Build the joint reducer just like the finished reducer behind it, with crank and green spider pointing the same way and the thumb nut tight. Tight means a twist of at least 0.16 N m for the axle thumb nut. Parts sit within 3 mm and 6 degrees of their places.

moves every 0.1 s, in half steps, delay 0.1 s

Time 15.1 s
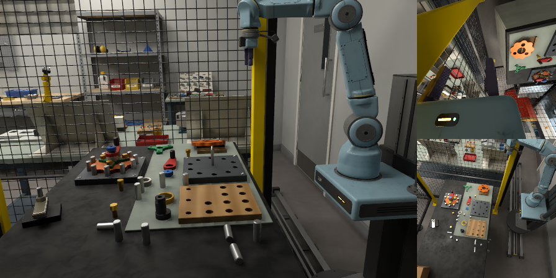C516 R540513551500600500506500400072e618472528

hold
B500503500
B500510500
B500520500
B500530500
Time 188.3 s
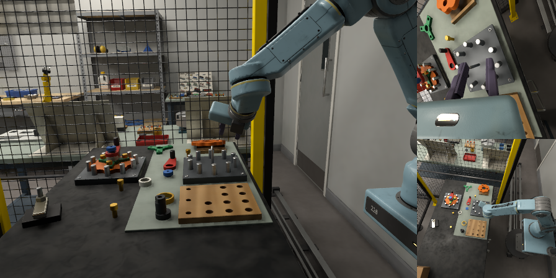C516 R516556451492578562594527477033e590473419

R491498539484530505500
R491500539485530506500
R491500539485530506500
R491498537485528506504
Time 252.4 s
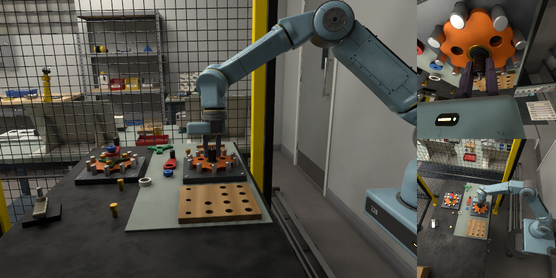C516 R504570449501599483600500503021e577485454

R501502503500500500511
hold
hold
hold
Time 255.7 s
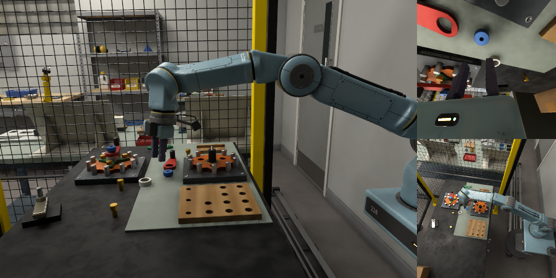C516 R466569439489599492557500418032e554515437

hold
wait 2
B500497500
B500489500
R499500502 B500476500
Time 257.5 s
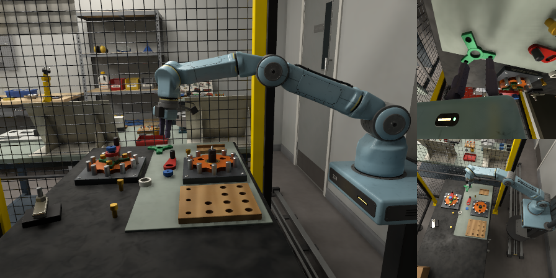C516 R463569501489599492558500418032e550515501

hold
hold
hold
hold
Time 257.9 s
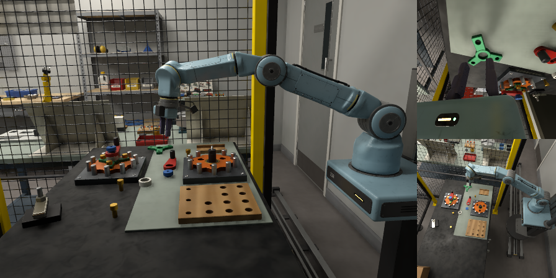C516 R462569503489599492558500418032e550515501

hold
hold
R500502500
R500506500
R500514500
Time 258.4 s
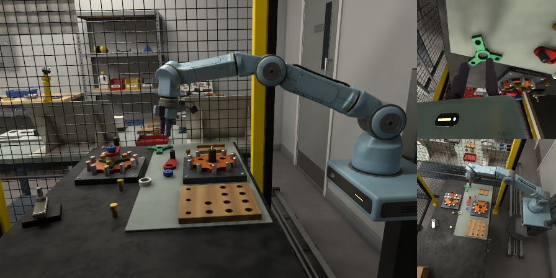C516 R462569503489599492558500418032e550515502

R499520502
R501524503
R501526503
R502524501
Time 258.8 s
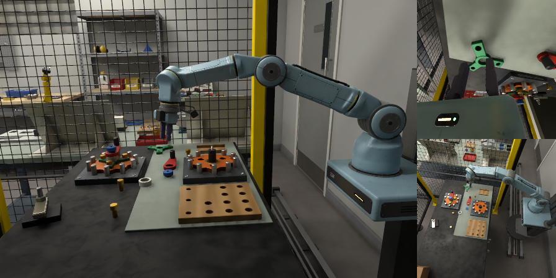C516 R463574503489599492558500418032e549516502

R502524501
R500516500
R500508500
R500504500
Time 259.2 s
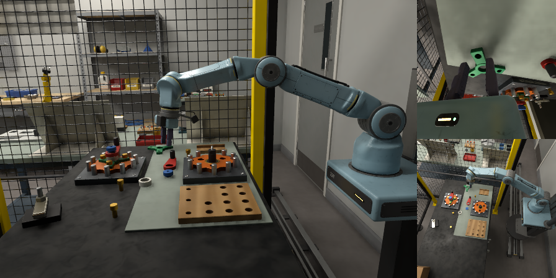C516 R463578503489599492558500418032e549516502

hold
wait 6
R500502500
R500506500
R500508500
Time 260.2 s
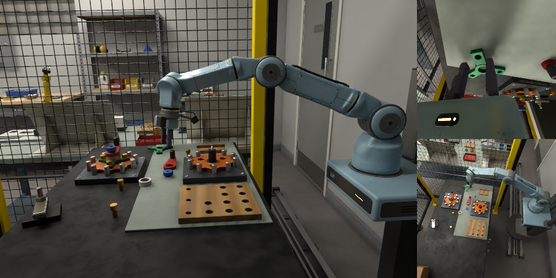C516 R463578503489599492558500418032e549516502

R498510499
R498510499
R500508500
R501504498
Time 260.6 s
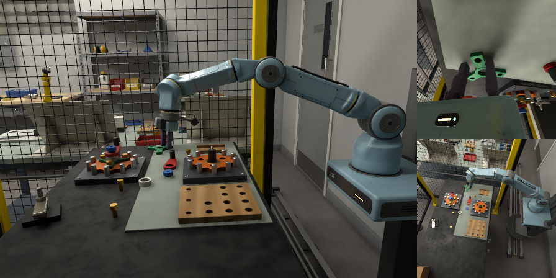C516 R462580503489599492558500418032e549517502

hold
R500500500500498500468
hold
R500500500500500500500
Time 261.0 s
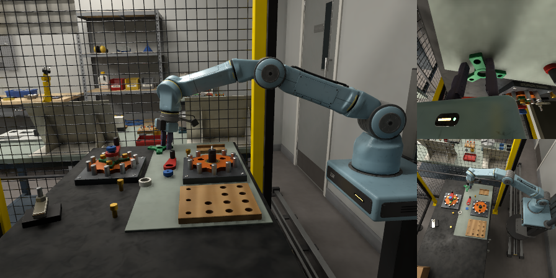C516 R463581503489599492558500419027e549517502

hold
hold
hold
hold
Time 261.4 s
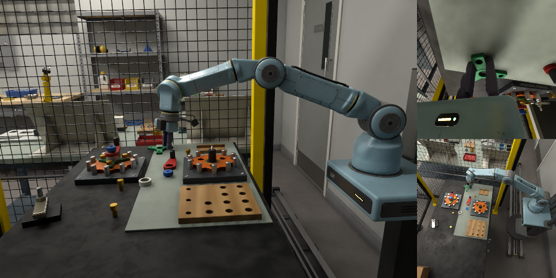C516 R463581503489599492558500419019e549517502

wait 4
R500498500
R500494500
R500490500
R500486500
R500484500
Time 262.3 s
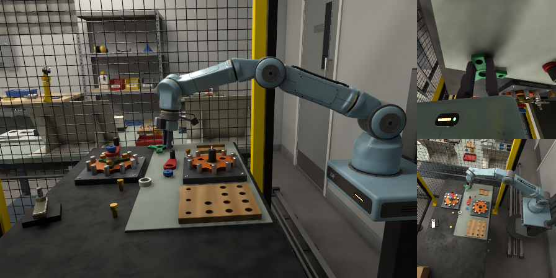C516 R463579503489599492558500419019e549517502

R503482497
R509482493
R510486489
R511490487
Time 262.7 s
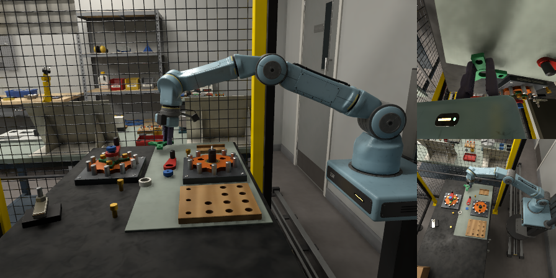C516 R464575502489599492558500419019e550513501

R511494487500502500500
R513492486
R513492486
R512492485
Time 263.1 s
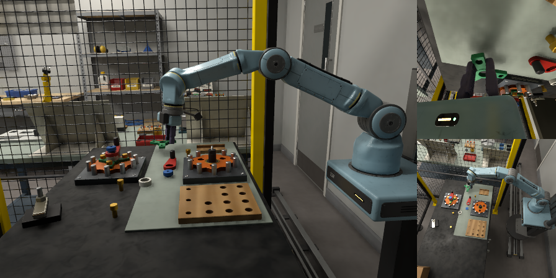C516 R467574499489599492557500418019e553509500

R510494484
R509494486
R508494490
R506496496
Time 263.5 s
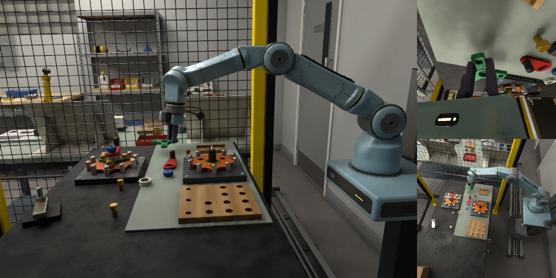C516 R469573496489599492558500418019e554506498

R503496497
R503496497
hold
hold
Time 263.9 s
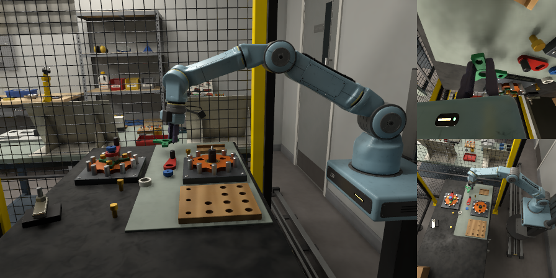C516 R469572495489599492558500418019e555505498

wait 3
R501500498
R503500497
R504498493
R505494491
R508494488500502500500
